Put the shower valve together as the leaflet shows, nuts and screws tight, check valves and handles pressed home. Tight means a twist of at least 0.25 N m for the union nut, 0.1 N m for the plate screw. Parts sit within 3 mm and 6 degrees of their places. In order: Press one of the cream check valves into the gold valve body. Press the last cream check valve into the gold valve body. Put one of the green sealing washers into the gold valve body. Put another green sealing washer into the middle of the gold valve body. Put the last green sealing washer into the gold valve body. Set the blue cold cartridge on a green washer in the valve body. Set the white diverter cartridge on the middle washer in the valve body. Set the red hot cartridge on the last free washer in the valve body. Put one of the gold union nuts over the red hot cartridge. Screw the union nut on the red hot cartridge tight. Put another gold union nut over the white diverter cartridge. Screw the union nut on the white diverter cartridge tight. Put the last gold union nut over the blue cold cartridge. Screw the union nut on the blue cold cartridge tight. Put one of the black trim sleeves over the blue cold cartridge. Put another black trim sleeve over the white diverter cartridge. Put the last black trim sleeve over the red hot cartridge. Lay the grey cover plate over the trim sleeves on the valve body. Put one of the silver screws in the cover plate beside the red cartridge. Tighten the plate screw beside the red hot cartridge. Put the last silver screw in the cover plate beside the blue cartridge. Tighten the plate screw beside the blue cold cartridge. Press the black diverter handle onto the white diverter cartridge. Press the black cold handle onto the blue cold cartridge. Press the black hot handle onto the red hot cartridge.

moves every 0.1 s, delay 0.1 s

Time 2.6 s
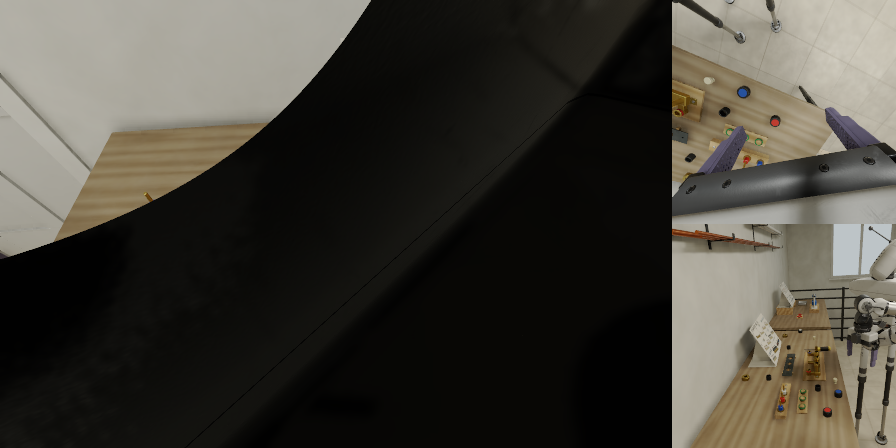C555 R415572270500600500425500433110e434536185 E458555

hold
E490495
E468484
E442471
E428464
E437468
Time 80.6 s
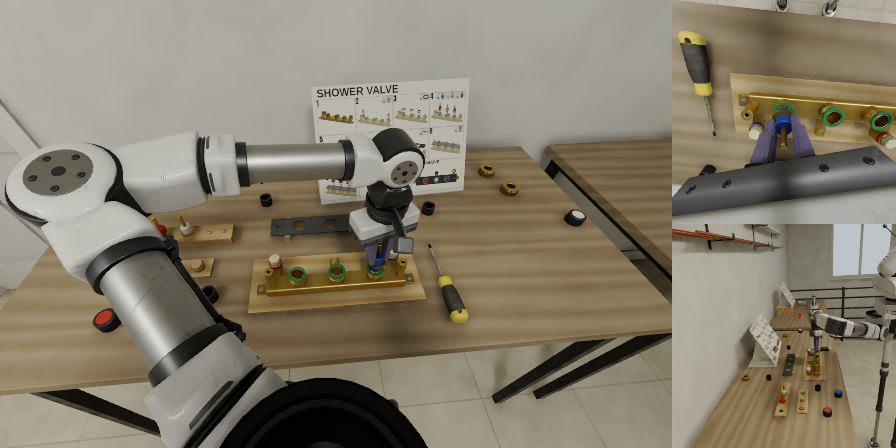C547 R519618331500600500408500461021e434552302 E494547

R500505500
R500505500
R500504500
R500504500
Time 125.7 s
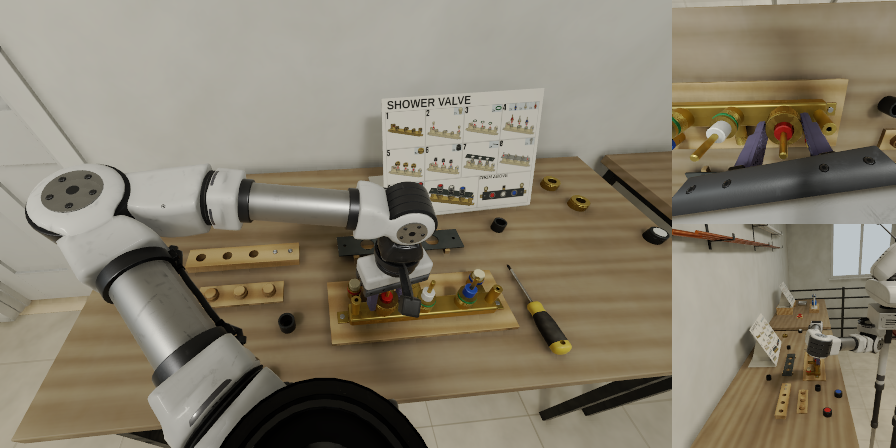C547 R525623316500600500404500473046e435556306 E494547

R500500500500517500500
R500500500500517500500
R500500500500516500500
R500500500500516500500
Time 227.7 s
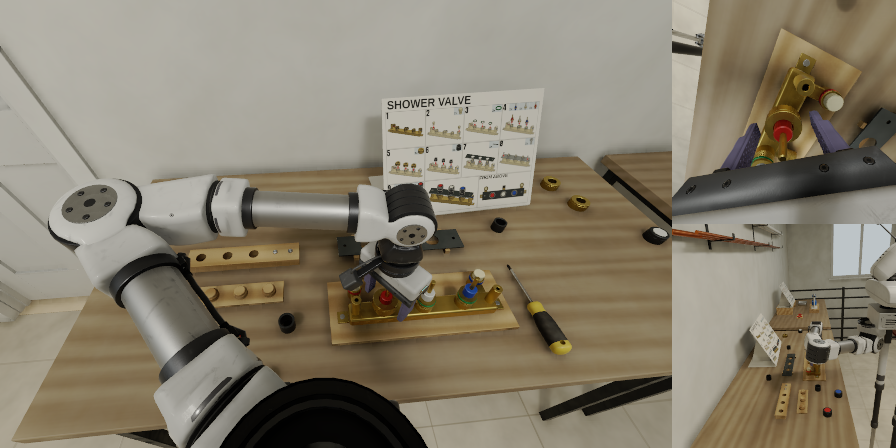C547 R525624316500600500428500569069e435561307 E494547

R499500499500467500500
R500500499500467500500
R500500500500467500500
R500500500500467500500
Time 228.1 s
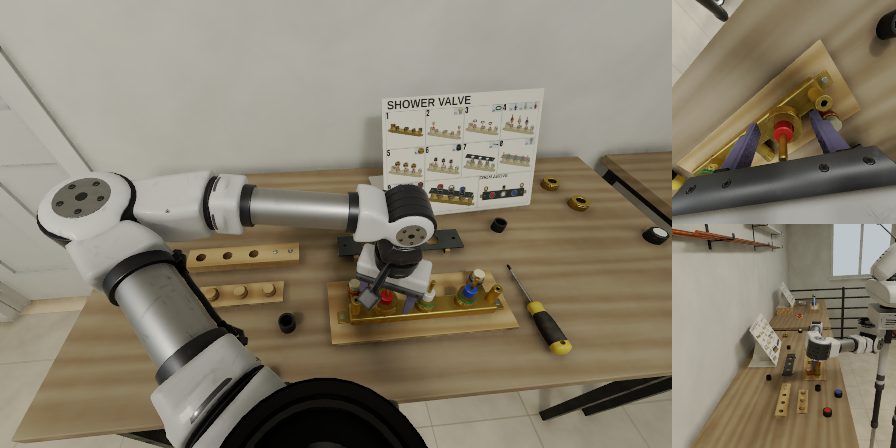C547 R525624316500600500406500535069e435558307 E494547

R500500500500467500500
R500500500500467500500
R500500500500467500500
R500500500500467500500
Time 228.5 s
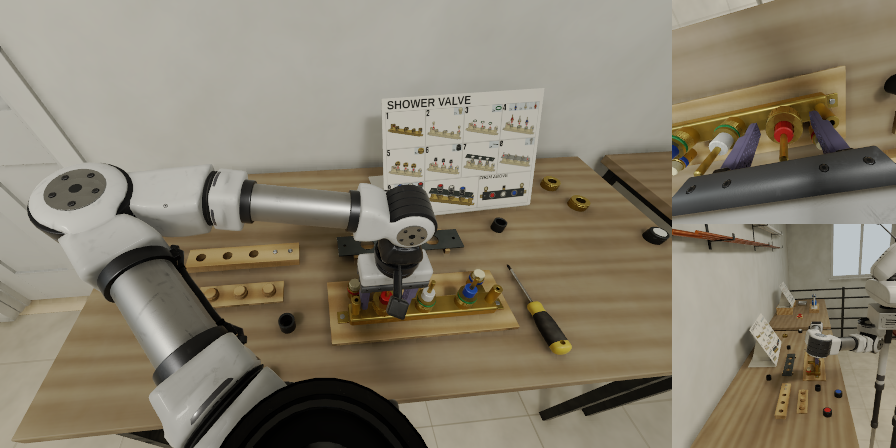C547 R525624316500600500401500484069e436555306 E494547

R500500500500467500500
R500500500500467500500
R500500500500466500500
R500500500500466499500
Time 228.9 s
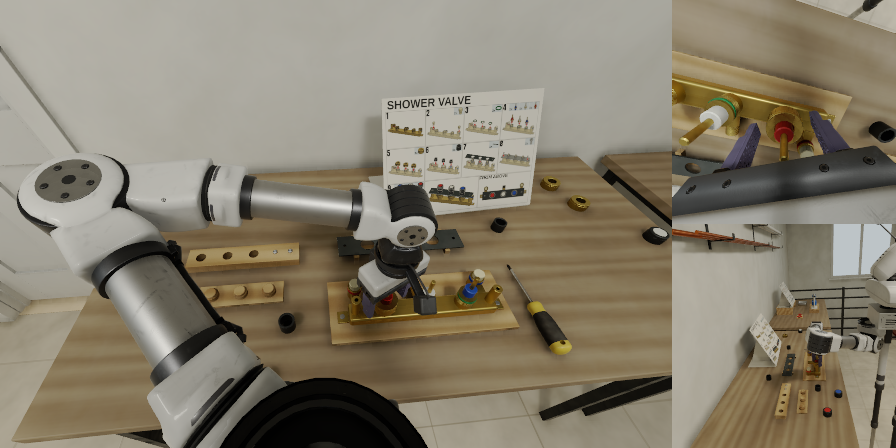C547 R525624316500600500419500441069e436552306 E494547

R500500500500467499500
R500500500500467500500
R500500500500467500500
R500500500500467500500
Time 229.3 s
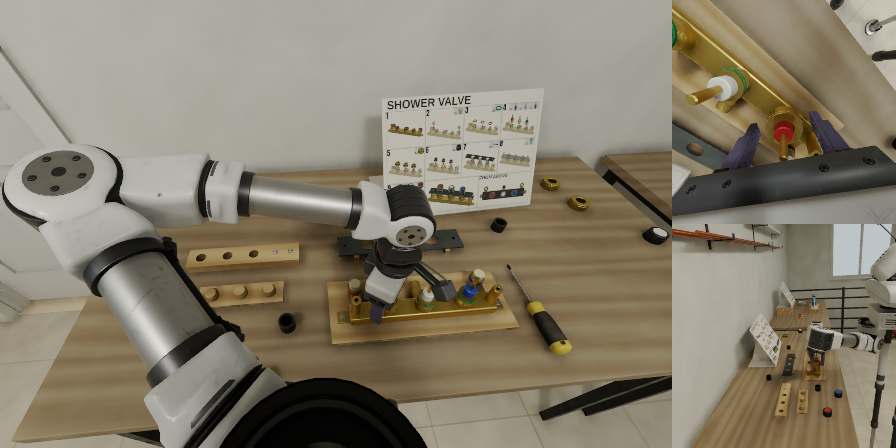C547 R525625316500600500455500411069e437548304 E494547

R500500500500467500500
R500500500500467500500
R500500500500467500500
R500500500500467500500
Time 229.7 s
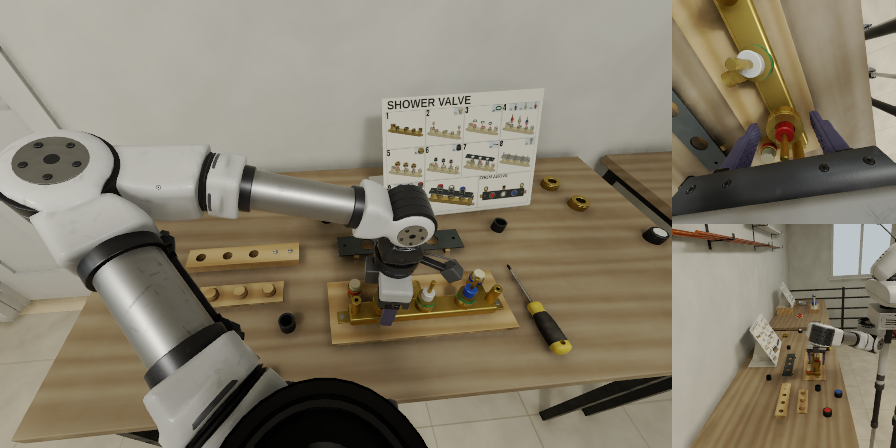C547 R525625316500600500499500400069e438544304 E494547

R500500500500467500500
R500500500500467500500
R500500500500474500500
R500500500500486500500
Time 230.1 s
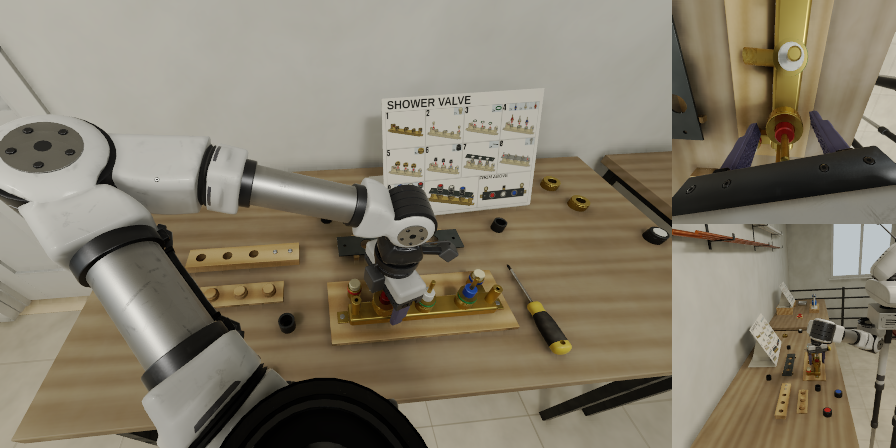C547 R525625316500600500544500410069e439540303 E494547

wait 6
R500500500500500500496
hold
hold
hold
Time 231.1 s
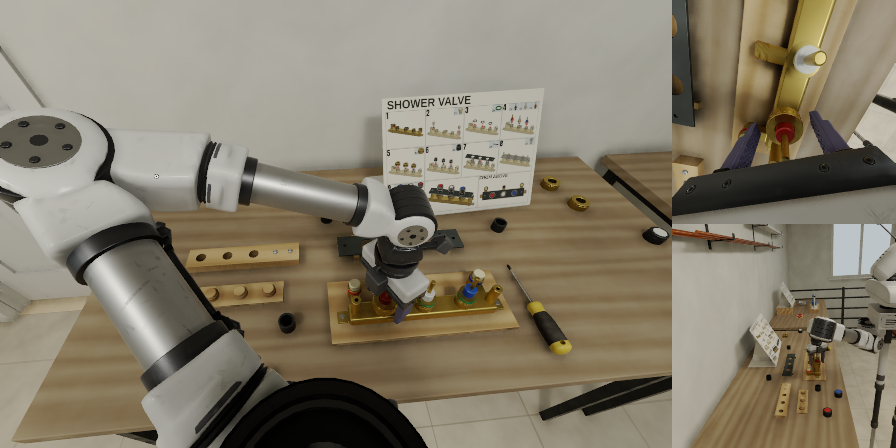C547 R525625316500600500555500416069e440539302 E494547

hold
R500500500500500500496
hold
R500500500500500500496
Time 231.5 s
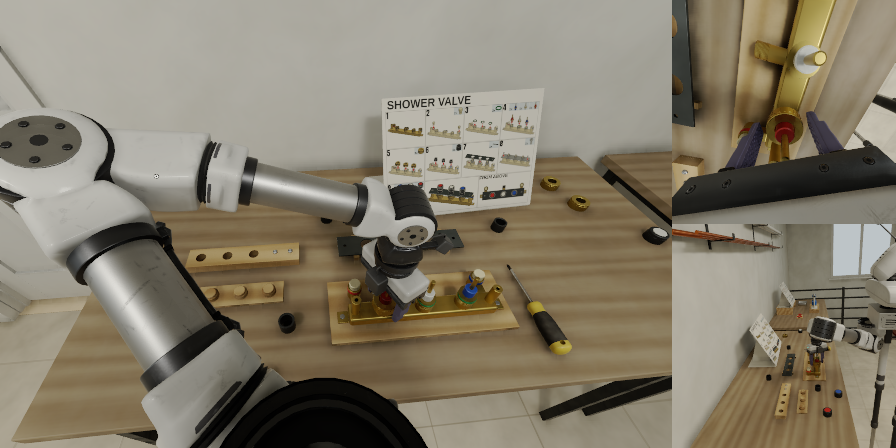C547 R525625316500600500555500416061e440539302 E494547

hold
R500500500500500500496
hold
R500500500500500500496
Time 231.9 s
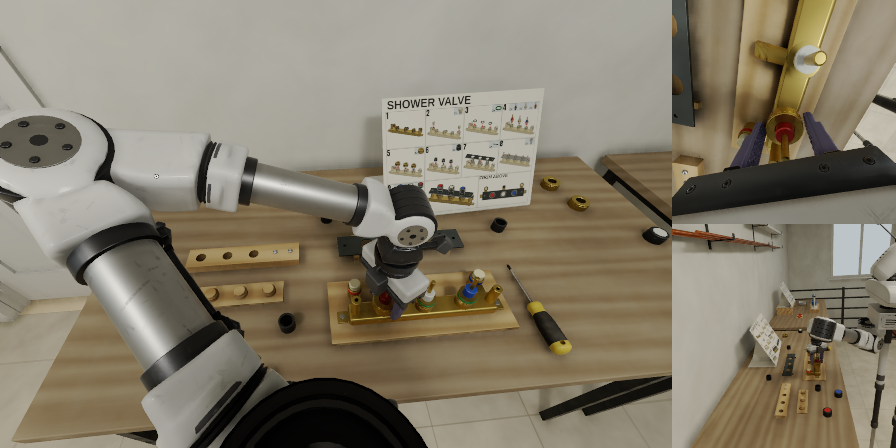C547 R525625316500600500555500416053e440539302 E494547

hold
R500500500500500500496
hold
R500500501500500500496
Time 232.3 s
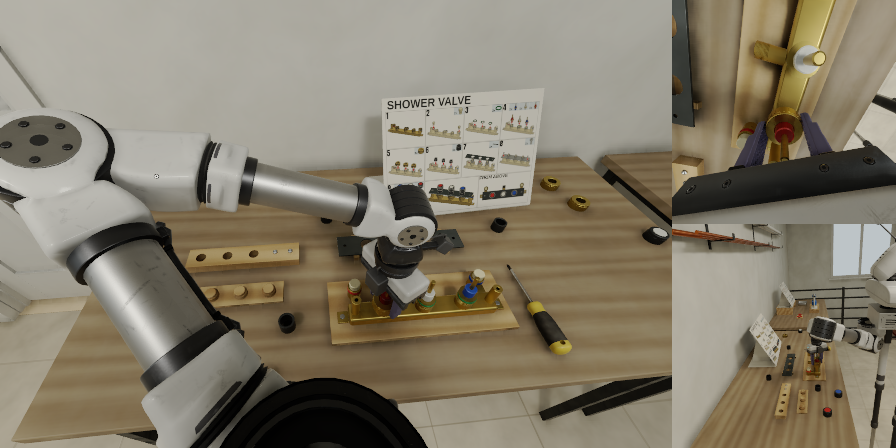C547 R525625316500600500555500416046e440539302 E494547

hold
hold
R500500500
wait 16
R500500500500508500500
R500500500500524500500
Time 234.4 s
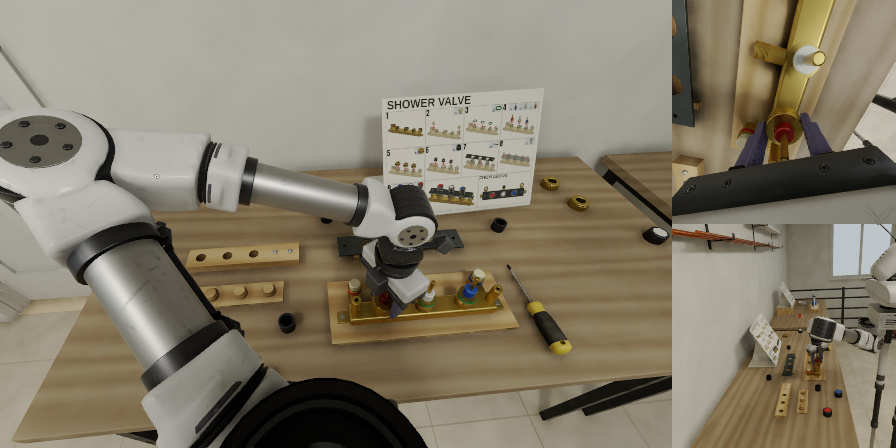C547 R525625316500600500555500416045e440539302 E494547

R500500500500536500500
R500500500500541500500
R500500500500542500500
R500500500500542500500
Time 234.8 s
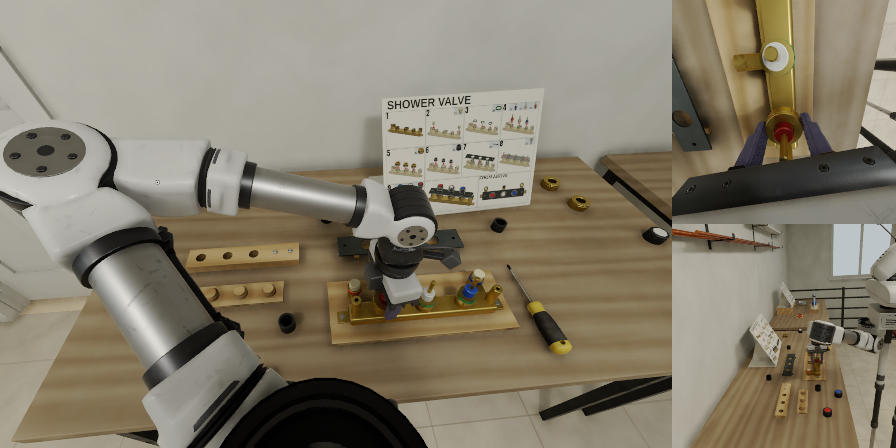C547 R525625316500600500517500401046e439542303 E494547

R499500500500536500506
R500500500500526500500
R500500501500518500500
R501500500500515500500
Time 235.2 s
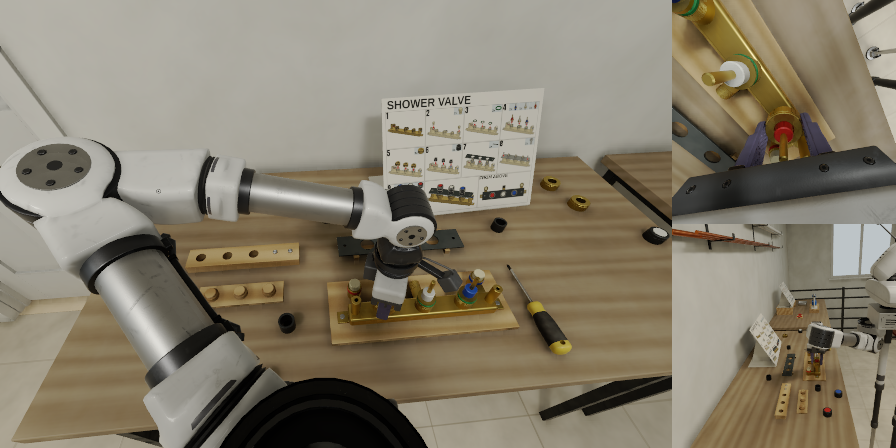C547 R525624316500600500469500405045e437547304 E494547

R500500500501514500500
R500500499501514500500
R500500499500515500500
R500500499500515500500
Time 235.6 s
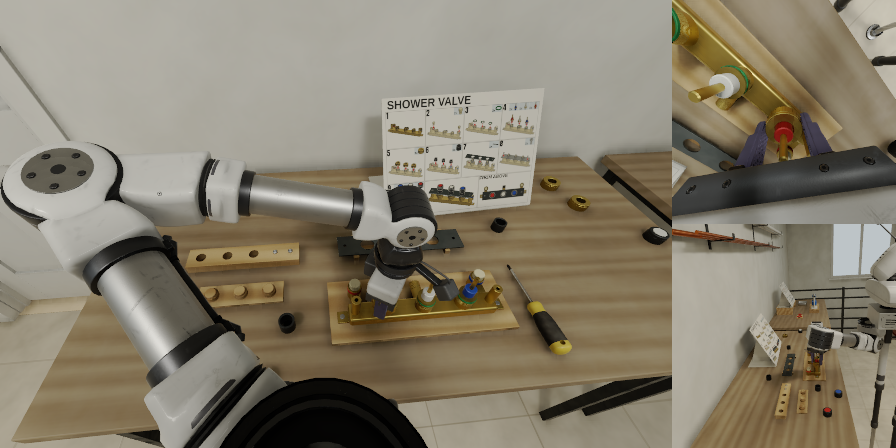C547 R525624316500600500452500412046e437548304 E494547

R500500500500514500500
R500500500500514500500
R500500500500514500500
R500500500500515500500
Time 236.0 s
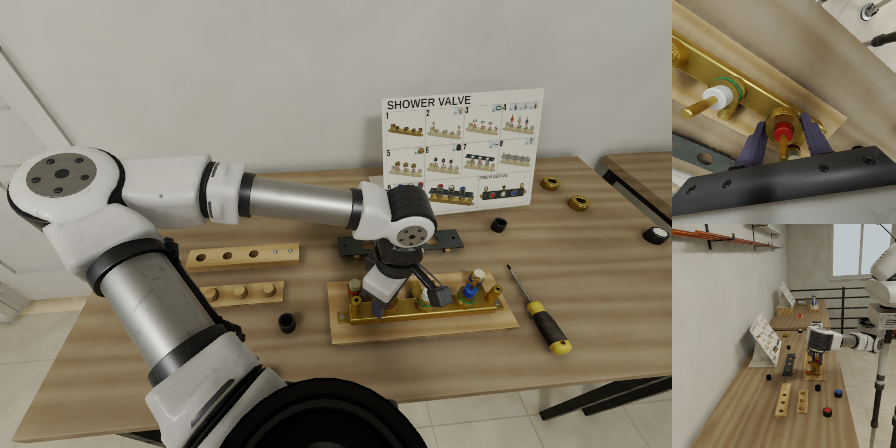C547 R525624316500600500438500422046e437550305 E494547

R500500500500514500500
R500500500500514500500
R500500500500514500500
R500500500500515500500
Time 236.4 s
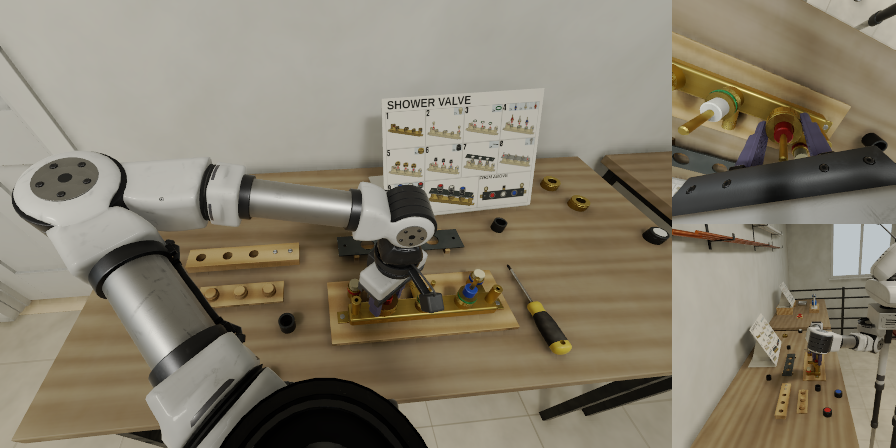C547 R525624316500600500423500437045e436551305 E494547

R501500500500514500500
R501500500500514500500
R500500500500514500500
R499500500500515500500
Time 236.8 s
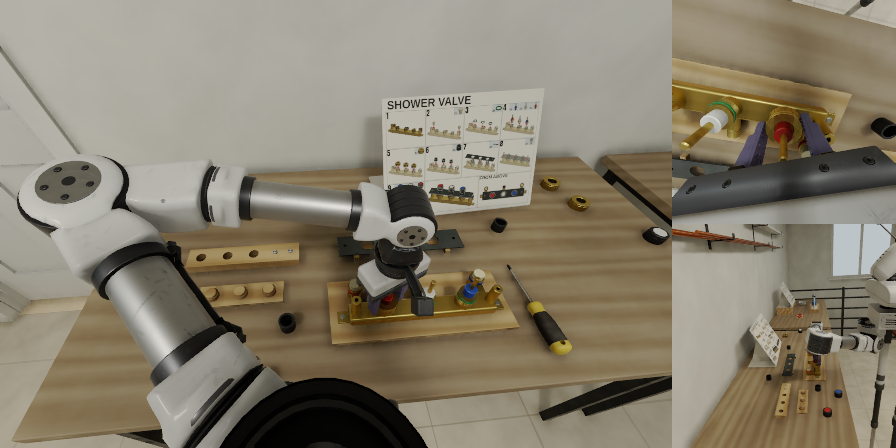C547 R525624316500600500412500452046e436553306 E494547

R500500500500515500500
R500500499500514500500
R500500499500514500500
R499500500500514500500
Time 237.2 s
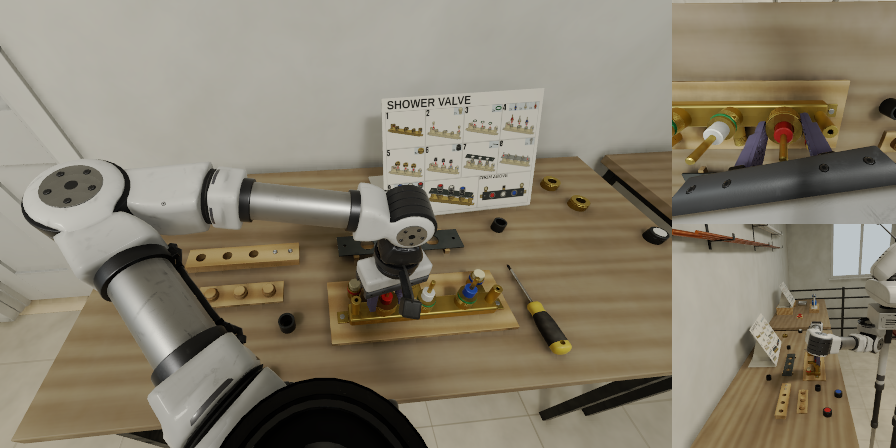C547 R525624316500600500404500471045e436554306 E494547

R499500500500514500500
R500500500500514500500
R500500500500515500500
R500500500500521500500
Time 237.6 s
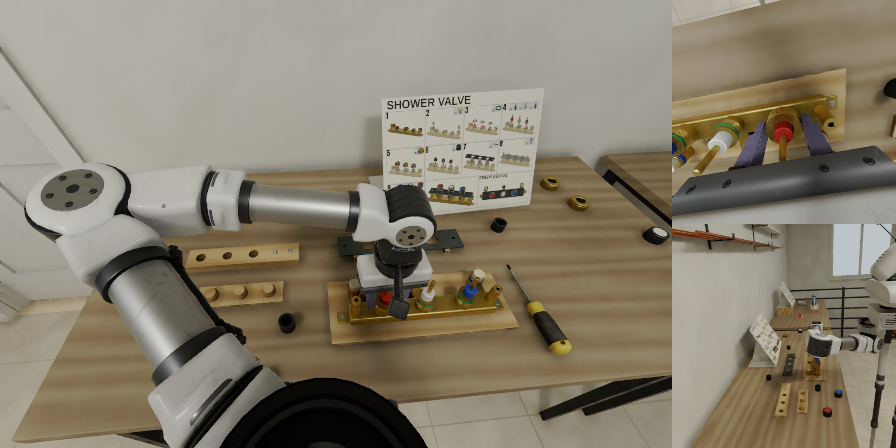C547 R525624316500600500401500486046e435555306 E494547

R500500500500530500500
R500500501500538500500
R501500501500532500500
R501500500500518500500
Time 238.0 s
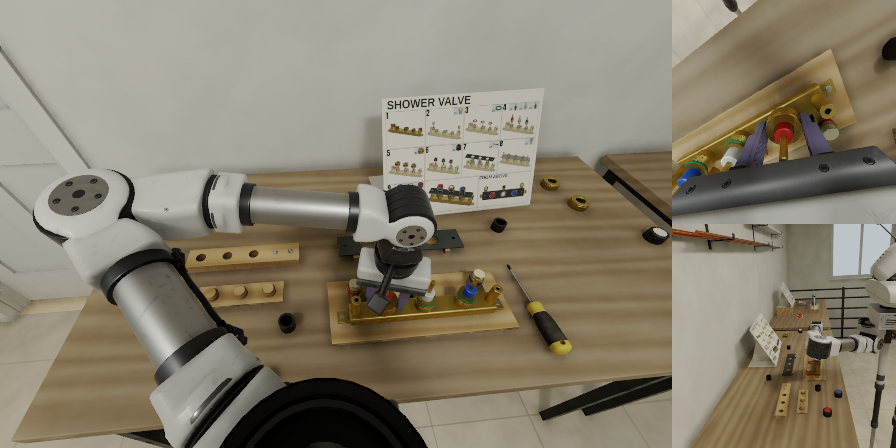C547 R525624316500600500403500526045e435558307 E494547

hold
hold
R500500500500501500524
hold
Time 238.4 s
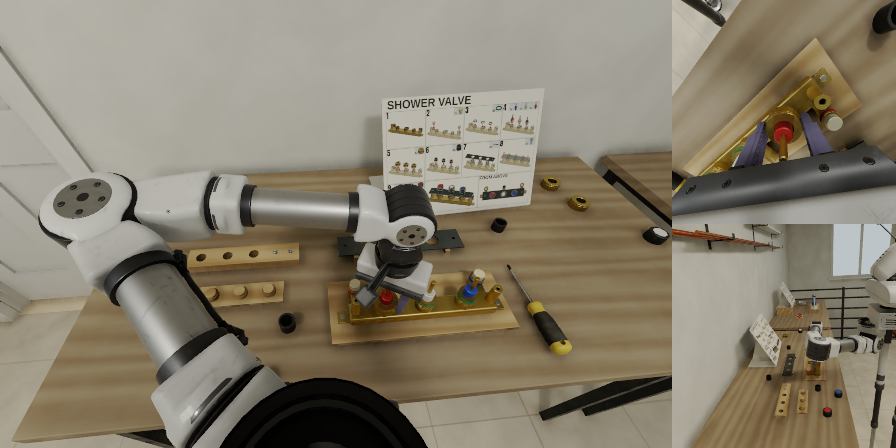C547 R525624316500600500409500541046e435559307 E494547

hold
hold
hold
hold
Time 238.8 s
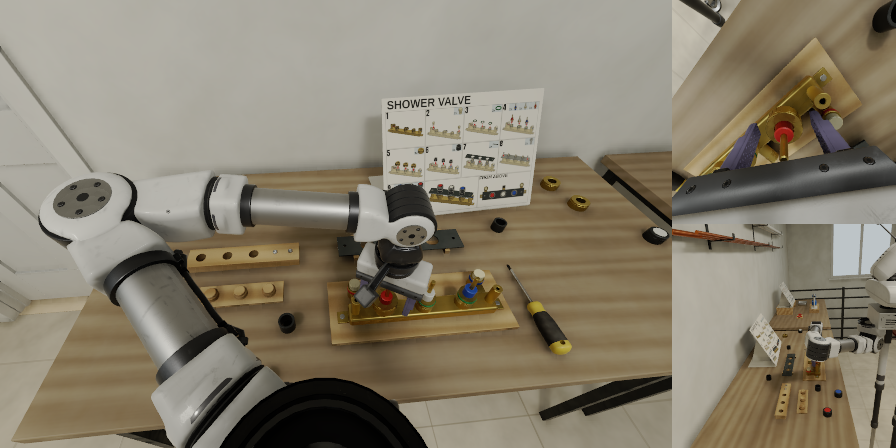C547 R525624316500600500409500541070e435559307 E494547

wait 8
R500500500500500500460
R500500500500500500460
R500500500500500500460
hold
hold
R500500500500500500460
R500500500500500500460
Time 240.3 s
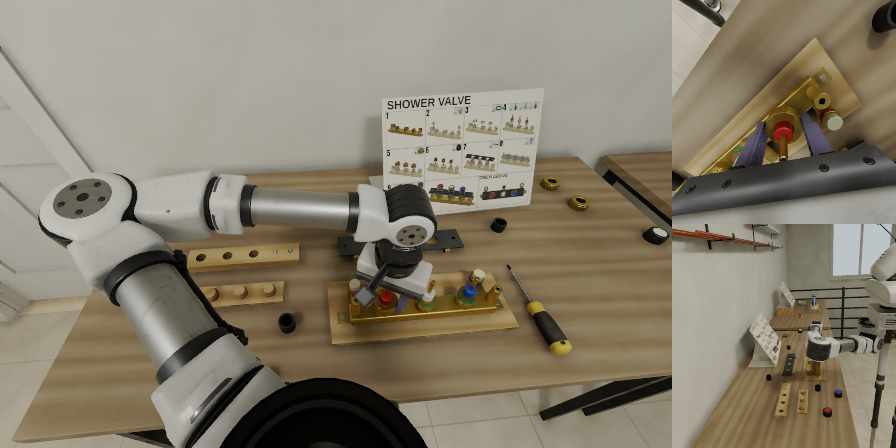C547 R525624316500600500409500541046e435559307 E494547

R501500500500500500490
R501500500500500500490
R500500500500500500490
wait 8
R500500500500501500500
R500500500500503500500
R500500500500504500500
R500500500500505500500
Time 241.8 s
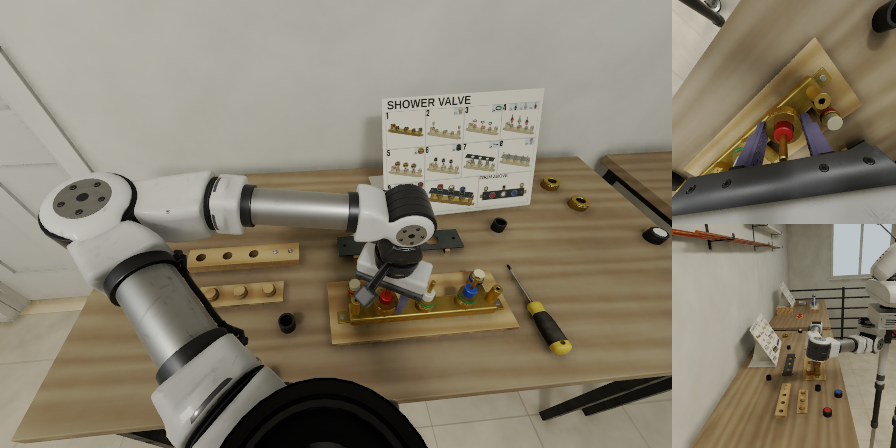C547 R525624316500600500409500542046e435559307 E494547

hold
R500500500500503500500
hold
R500500500500502500500
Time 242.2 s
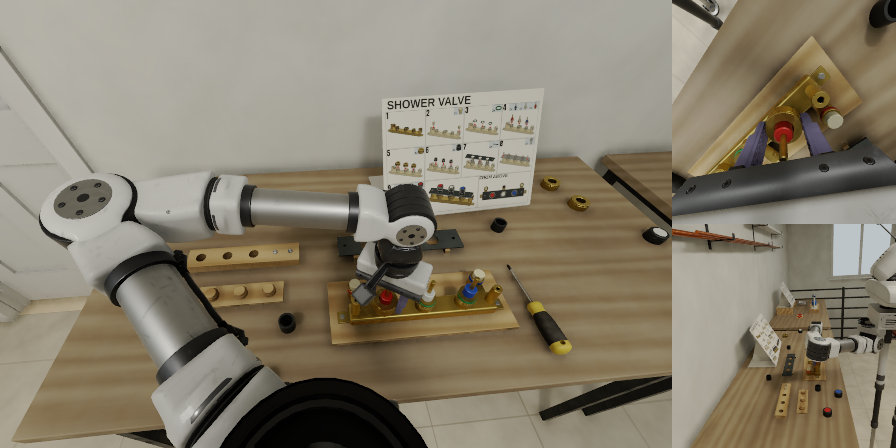C547 R525624316500600500411500545046e435559307 E494547

R500500500500502500500
R500500500500503500500
hold
hold
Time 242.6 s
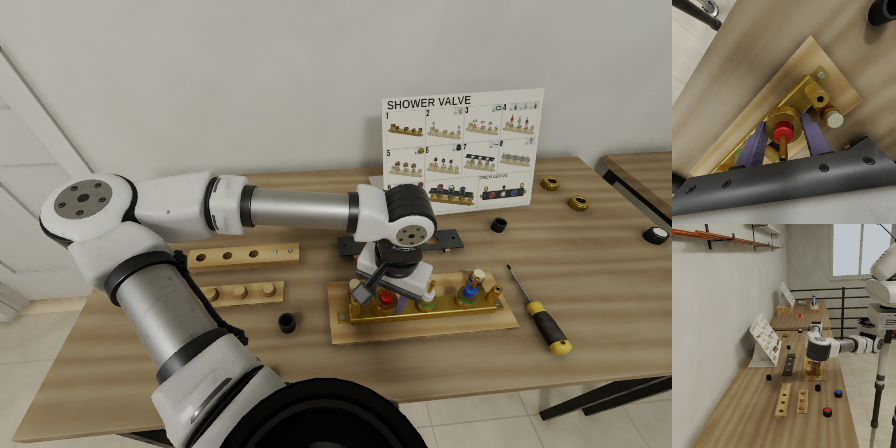C547 R525624316500600500412500547046e435560307 E494547

R500500500500502500500
hold
R500500500500502500500
R500500500500503500500
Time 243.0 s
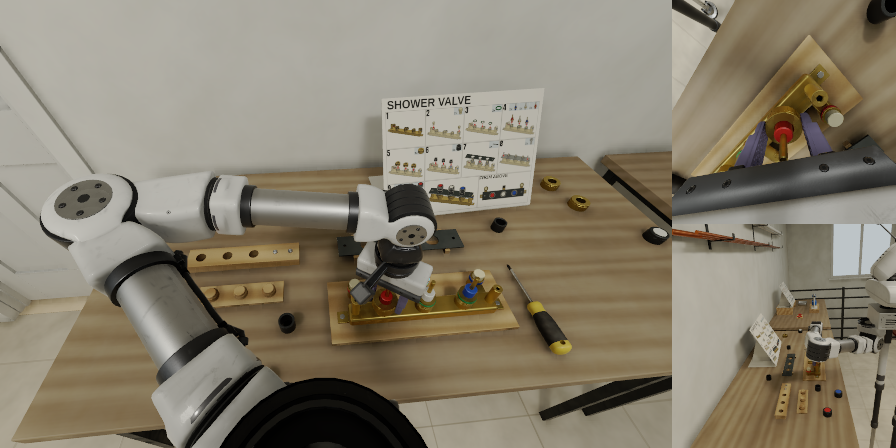C547 R525624316500600500412500548045e435560307 E494547

R500500500500504500500
R500500500500504500500
R500500500500504500500
R500500500500504500500
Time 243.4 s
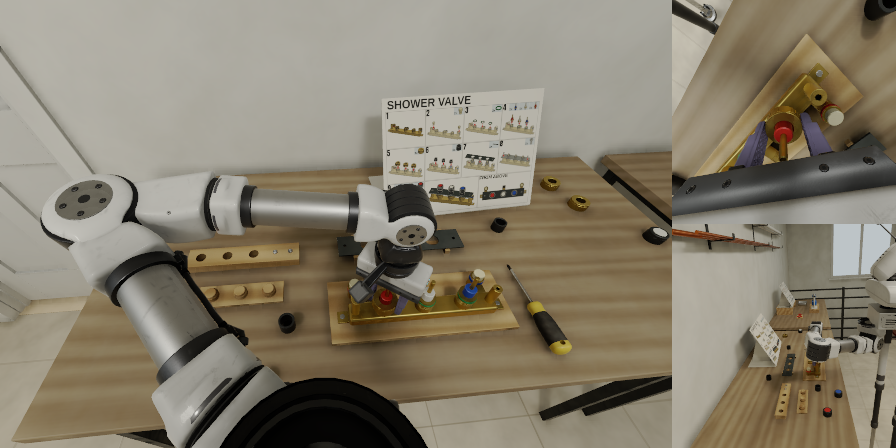C547 R525624316500600500414500551045e435560307 E494547

R500500500500504500500
R500500500500504500500
R500500500500504500500
R500500500500504500500
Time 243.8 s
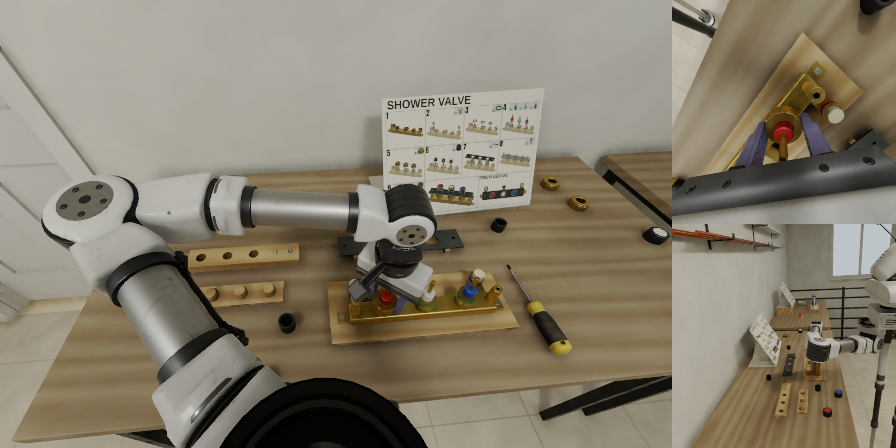C547 R525624316500600500417500556045e435560307 E494547

R500500500500504500500
R500500500500504500500
R500500499500505500500
R500500500500500500500
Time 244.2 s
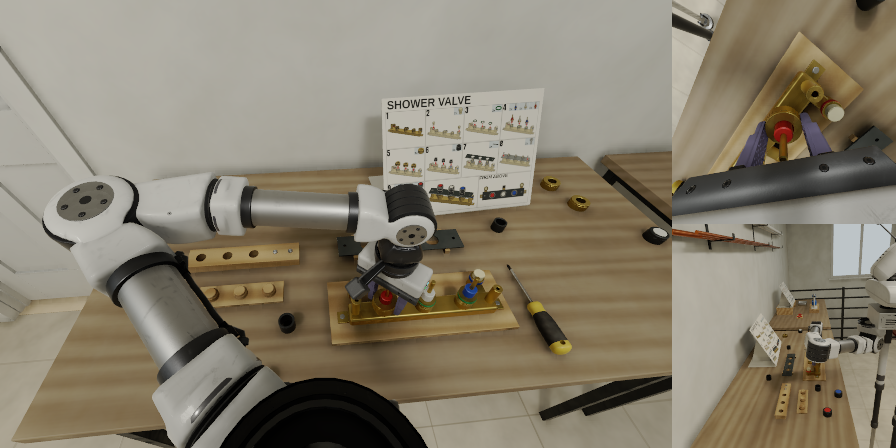C547 R525624316500600500419500558045e435560307 E494547

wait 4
R500500500500499500517
hold
hold
hold
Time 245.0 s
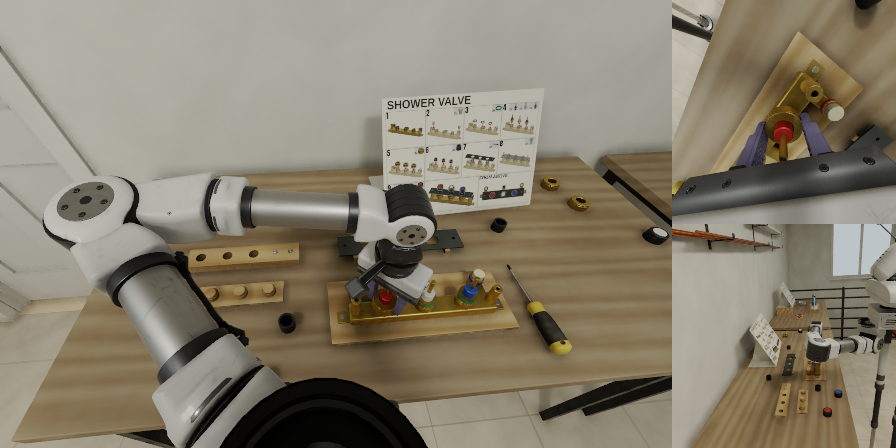C547 R525624316500600500419500559045e435560307 E494547

R500500500500499500500
hold
hold
hold
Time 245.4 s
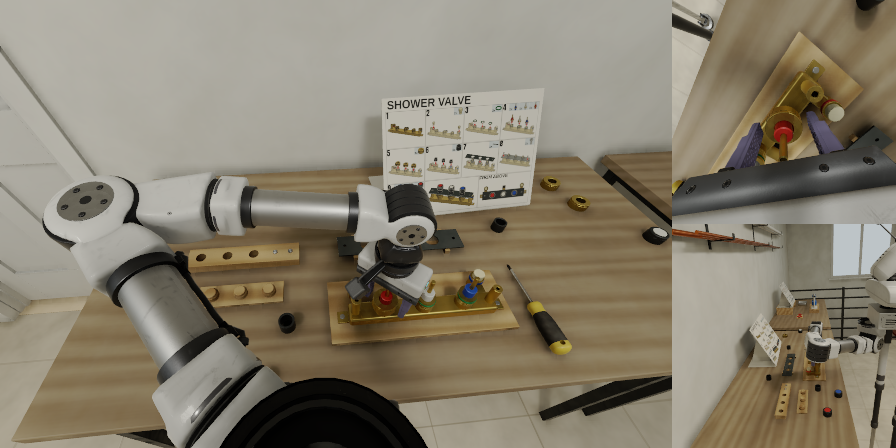C547 R525624316500600500419500558062e435560307 E494547

R500492500500497500500
R500483500500494500500
R499474501500490500500
R499470501500487500504
R500473502500485500500
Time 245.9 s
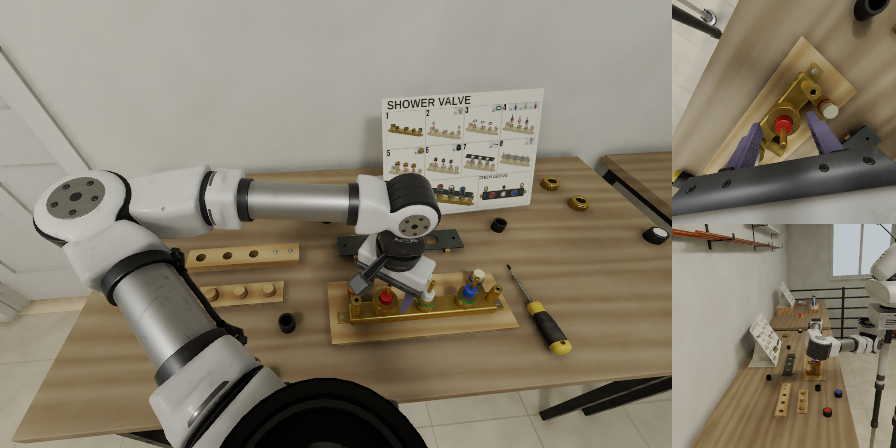C547 R525619316500600500415500552062e435557306 E494547

R501479502500485500500
R500484503500484500500
R500484503500484500500
R500483503500484500500
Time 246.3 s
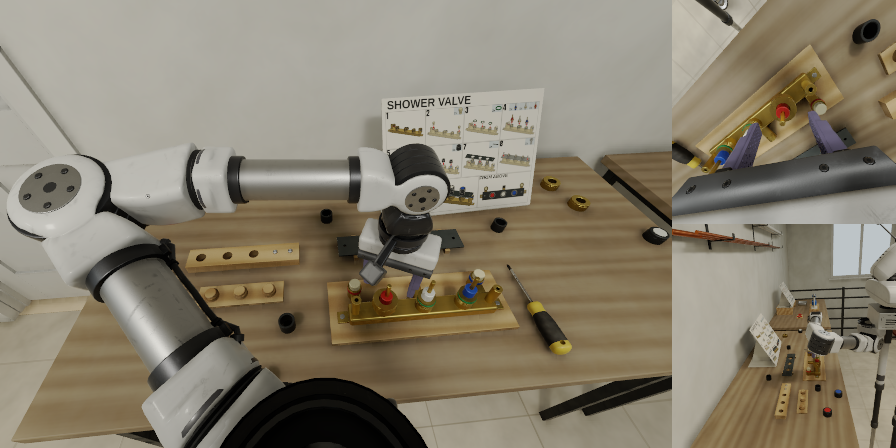C547 R525610316500600500407500535066e435551304 E494547

R500483502500484500500
R500485502500485500500
R500487502500487500500
R500489502500489500500
